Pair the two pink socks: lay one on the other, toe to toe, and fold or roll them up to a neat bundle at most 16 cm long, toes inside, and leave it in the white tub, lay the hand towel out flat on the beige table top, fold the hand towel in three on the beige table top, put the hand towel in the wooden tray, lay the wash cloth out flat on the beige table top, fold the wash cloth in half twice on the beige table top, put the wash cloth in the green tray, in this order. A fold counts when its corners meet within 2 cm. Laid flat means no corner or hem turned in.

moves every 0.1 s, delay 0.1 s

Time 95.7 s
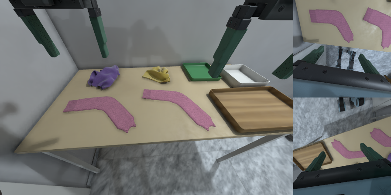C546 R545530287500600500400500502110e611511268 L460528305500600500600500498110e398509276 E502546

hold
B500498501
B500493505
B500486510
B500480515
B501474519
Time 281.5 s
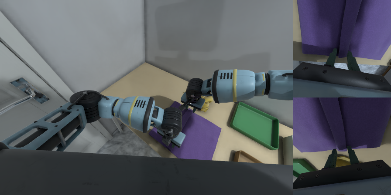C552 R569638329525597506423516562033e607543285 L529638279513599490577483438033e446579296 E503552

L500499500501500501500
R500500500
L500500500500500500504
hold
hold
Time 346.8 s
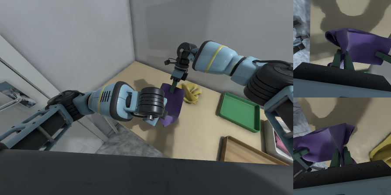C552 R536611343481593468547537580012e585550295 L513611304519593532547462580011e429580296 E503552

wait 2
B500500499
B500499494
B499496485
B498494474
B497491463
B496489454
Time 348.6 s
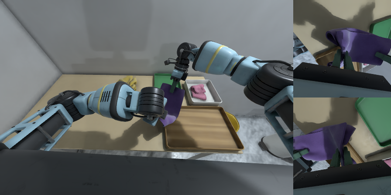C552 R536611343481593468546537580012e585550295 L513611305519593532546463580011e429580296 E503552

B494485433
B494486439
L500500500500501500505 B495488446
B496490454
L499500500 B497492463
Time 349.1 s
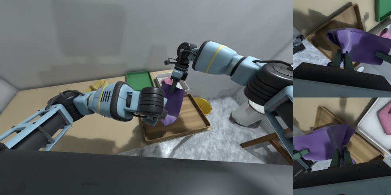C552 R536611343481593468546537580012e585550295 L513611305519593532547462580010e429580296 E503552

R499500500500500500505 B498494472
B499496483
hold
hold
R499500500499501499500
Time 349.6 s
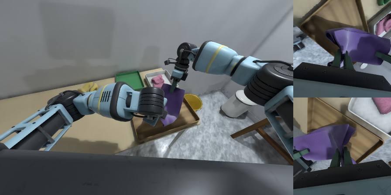C552 R536611343481593468546538580011e586550295 L513611305519593532547462580010e429580296 E503552

R500500500
hold
hold
hold
hold
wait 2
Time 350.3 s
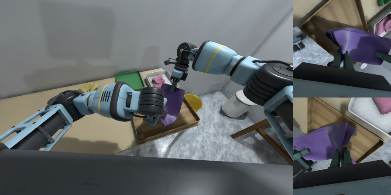C552 R536611343481593467547538580011e585550295 L513611305519593532547462580010e429580296 E503552

R500500499500501500500 L500500500500501500500
R501500499500502500500 L499500501500502500500
R502500499500504500500 L498500502500504500500
R503500498500505500500 L497499502500505500500
R504500497500507500500 L496499502500507500500
R505500497500509500500 L495500504500508500500
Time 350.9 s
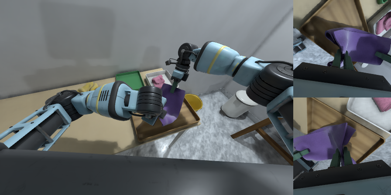C552 R537611342480593468551538578011e588550294 L512611305521593531551462578010e427579296 E503552

R507500497500510500500 L495501505500510500500
R507500496500511500500 L495501505500511500500
R507500495499512500500 L494500506500513500500
R507500494499513500500 L492500509500513500505
R507501493500514500500 L492501510500513500500
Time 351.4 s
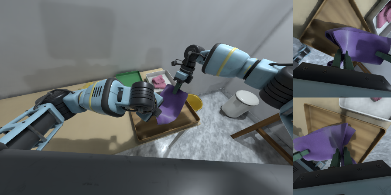C552 R540611340474593473566538565011e598550290 L509611308527593526566462565010e418577296 E503552

R507502493500514500500 L493502510500514500500
R506502493500513500500 L494502510500514500500
R505503493500513500500 L495502510500513500500
R505503492500513500500 L495503510500513500500
R506504492500513500500 L495505509500513500500
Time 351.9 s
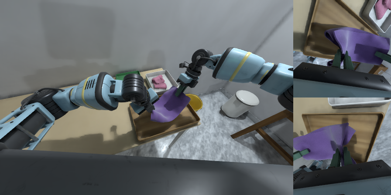C552 R543612336468593480579538548011e606550286 L506612313532593520579462548010e413575295 E503552

R505505492500512500505 L496506508500511500500
R504507493499510500500 L497507507500510500500
R502507495499507500500 L498507505500508500500
R501508497500505500500 L498508504500505501500
R500510498500503500500 L498509502
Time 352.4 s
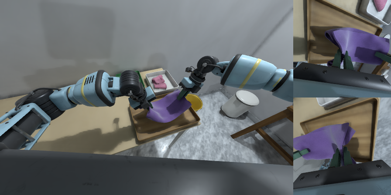C552 R546616332465593486587538531011e613551281 L504615318536593513587462531010e410575294 E503552

R500512499500502500500 L499511500500502500500
R501514499 L499513500
R501515499500501500500 L499514500
R502516499 L499514499
R503515500500501500500e500504500 L498514499500501500500
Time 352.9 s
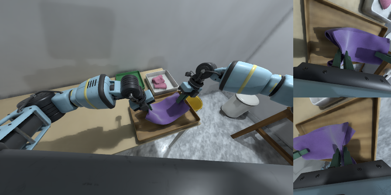C552 R546623331464593487588538529011e613555280 L503622318536593512588463529010e409579292 E503552

R503514501 L498514500
R502513501 L499513500
R502513501 L499512499
R502513501 L498513499
R502512501 L496513500
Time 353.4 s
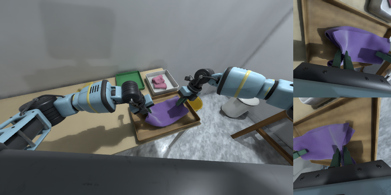C552 R547630332464593488588538529011e613557280 L503629317536593511588463529010e409581291 E503552

R502512501 L496512500
R503511501 L497511499
R503510501 L498510499
R503508501 L498508499
R502506500 L498507499
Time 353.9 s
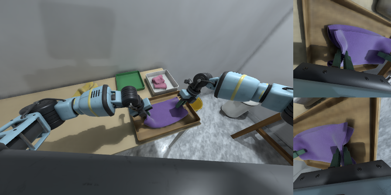C552 R549636332464593488588538529011e612560280 L501635317536593511588462529010e407584289 E503552

R501505500 L499506499
R501504501 L499505499
L499503499
R500501500 L499503499
R500501500
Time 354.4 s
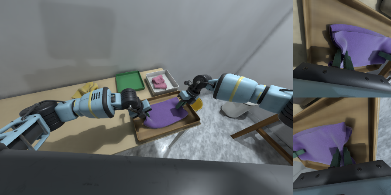C552 R549638333464593488588538529011e611561280 L500638317536593511588462529010e407585288 E503552

hold
hold
hold
R501502500501500499515 L498502500500500502514
R502503501502500497511 L497504500499500503512
R503504501502500496500 L498504500499500504500
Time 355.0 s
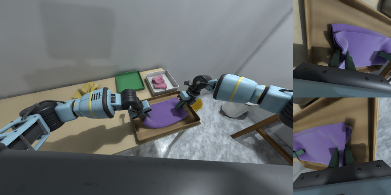C552 R550639332465593488588536529025e612561280 L500639316534593511589464529022e407585288 E503552

R503504501501500496505 L498503500499500504506
R503504501501500497500 L498502500499500503500
R504502501501500497510 L497502500499500503505
R503501501501500496500 L497501499499500504500
R503501501501500496506 L497501498499500504506
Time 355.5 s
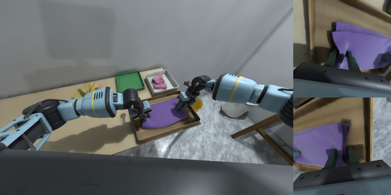C552 R551641333472595491591530530033e611561281 L498640316528596509591470530033e409585289 E503552

R503501501501500497500 L496501499499500503500
R503501501501500497505 L496500499499500503506
R503500501501500496500 L497500499499500504500
R503501501501500496506 L497500499499500504505
R503500502501500497500 L497500499499500503500
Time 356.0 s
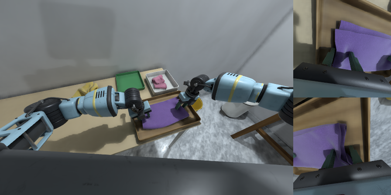C552 R553641334478597493593523530049e610559282 L496640316522597507593477530050e410583290 E503552

R503500502501500497500 L497500499499500503500
hold
hold
hold
R500497500
R500494500
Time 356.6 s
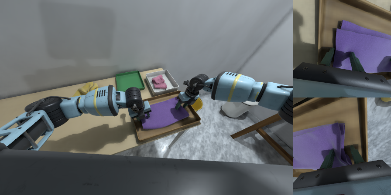C552 R554641334481598494593520531050e610558282 L495640315518598506593481531050e411583291 E503552

R500490500
R501487499
R501485500e503489499
R501486500
R502485501
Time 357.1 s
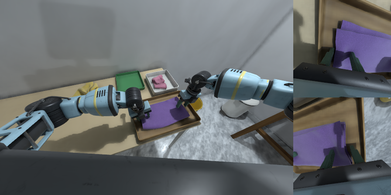C552 R554635334481598494593520530050e611555282 L495640315518598506593480531050e411583291 E503552

R502486500
R502488501
R501493500
R500497500
hold
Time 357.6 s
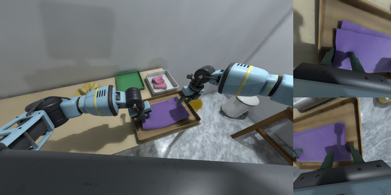C552 R555629334481598494593520530050e613552281 L495640315518598506593480531050e411583291 E503552

hold
L499496500498500506500
L499492500496500511496
L501491501496500512500
R500500500 L502493500497500511495
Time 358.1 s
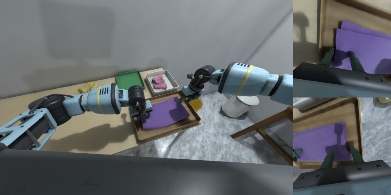C552 R555628334481598494593520531050e613552281 L495638315508600503595491531046e417580294 E503552

L505496500498500507500
L507499501499500502495
L507501502500500500500
L507503502500500500495
L504505501
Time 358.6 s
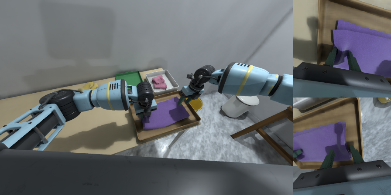C552 R555628334481598494593520531050e613552281 L498637316500600500595500531031e424579296 E503552

L501506501500500500495
L500505501
L501504500500500500495
L500502500
L498501499500500500497
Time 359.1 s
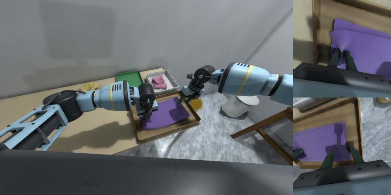C552 R555628334481598494593520531050e613552281 L499640316500600500595500531021e425580296 E503552

L495500498
L494500498
L494500498
L494501497
L494501498
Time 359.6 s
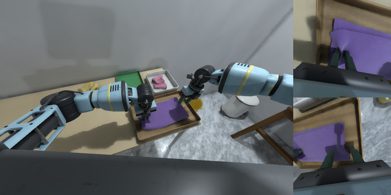C552 R555628334481598494593520531050e613552281 L497639316500600500595500531018e423580296 E503552

L494501499500500500505
L495500499
L497501499
L499501500500500500497
hold
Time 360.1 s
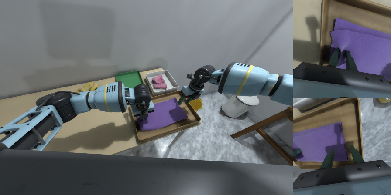C552 R555628334481598494593520531050e613552281 L494640315500600500595500531023e420580295 E503552

hold
hold
hold
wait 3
L498498500500500500506
L497497500500500500516
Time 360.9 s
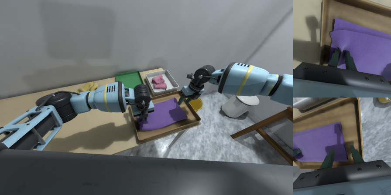C552 R555628334481598494593520531050e612552281 L494640315500600500595499531020e420580295 E503552

L496496499
L496494498500500500504
L496490498
L497485500
L499480501
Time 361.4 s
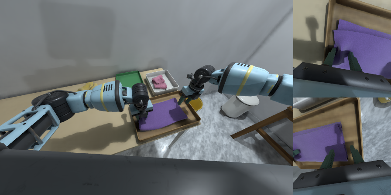C552 R555628334481598494593520531050e613552281 L492636314500600500595499531040e417577295 E503552

L501478502
L503478501
L503479501
L502483500
L501489500
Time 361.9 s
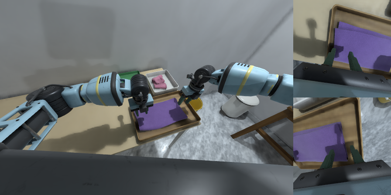C552 R555628334481598494593520531050e612552281 L493624315501600500595499531040e417572297 E503552

L500494500
L500498500
hold
hold
R499500501501500499500 L499501502
R496500502501500498495 L498502505500500500495
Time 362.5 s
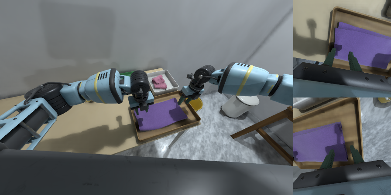C552 R555628334482598494593519530050e612551281 L493622315500600500595500531040e417571298 E503552

R492500502501500497500 L497502510
R490500503501500496500 L496503515500500500495
R487501504502500494495 L495505519
R485502504502500493500 L494507521500500500495
R484503504502500494495 L493507522
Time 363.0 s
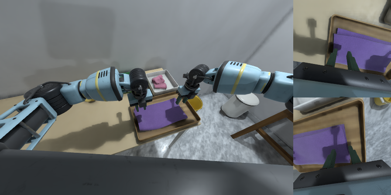C552 R550629336490599497594511531040e606550286 L491624322500600500595500531025e417571298 E503552

R485504505502500494500 L493507521500500500495
R488504504501500495495 L494508518
R491504503501500496500 L495509514501500500495
R494504502501500497495 L497510509
R496505502 L499511504500500500495
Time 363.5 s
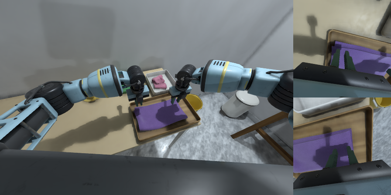C552 R543631338498600499595502531030e599550290 L488628331500600500595500531015e418571298 E503552

R499508501500500500495 L499513501
R500510500500500500500 L500514500500500500497
R501511500500500500496 L500514500
R500511501 L500513499500500500497
R500510501 L500512499
